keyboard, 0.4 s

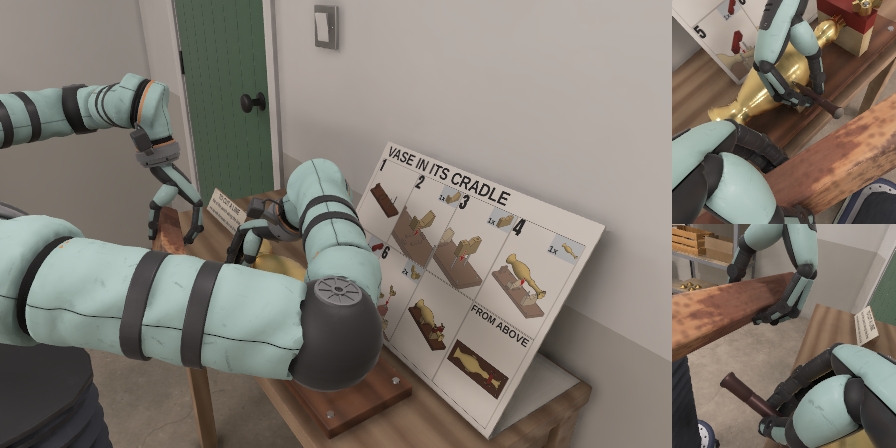R -158 396 645, -46 84 -29, -48 4 88, 6, tips 13 29 104, 17 48 105, 4 48 105. L -261 349 677, -34 84 -42, -78 -50 -37, 31, tips 11 -18 104, 18 -61 105, 3 -63 105. Base. Camera 522, 0 44 90, 100 0 0

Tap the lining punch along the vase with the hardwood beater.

R> a1 r1 s1 x6 L> a37 r27 s13 k7 e6 j7 x15 thumb 2 0 1
